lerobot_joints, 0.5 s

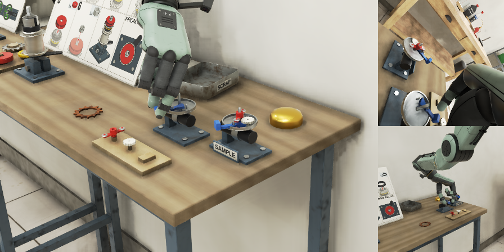R joints 23 39 44 -37 -109 94, 519 -320 69, -30 15 -94, -61 -79 7, 16, tips 19 32 149, 21 81 150, 8 52 89, -13 48 80. Torso joints 737. Camera -194 -957 484, 70 56 -43, 61 -79 -5
{"j1.pos": 23.3, "j2.pos": 39.1, "j3.pos": 44.2, "j4.pos": -37.1, "j5.pos": -109.3, "j6.pos": 93.8, "grip.pos": 14, "thumb_x.pos": 19.1, "thumb_y.pos": 31.8, "thumb_z.pos": 148.7, "index_x.pos": 20.6, "index_y.pos": 80.7, "index_z.pos": 149.7, "middle_x.pos": 8.3, "middle_y.pos": 52.4, "middle_z.pos": 89.2, "ring_x.pos": -13.5, "ring_y.pos": 48.0, "ring_z.pos": 79.6, "t1.pos": 736.6}

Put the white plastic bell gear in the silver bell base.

{"j1.pos": 23.2, "j2.pos": 37.9, "j3.pos": 48.6, "j4.pos": -37.8, "j5.pos": -111.9, "j6.pos": 91.8, "grip.pos": 16, "thumb_x.pos": 19.1, "thumb_y.pos": 30.2, "thumb_z.pos": 148.7, "index_x.pos": 19.5, "index_y.pos": 82.2, "index_z.pos": 149.7, "middle_x.pos": 8.3, "middle_y.pos": 52.3, "middle_z.pos": 89.2, "ring_x.pos": -13.5, "ring_y.pos": 48.0, "ring_z.pos": 79.7, "t1.pos": 736.6}
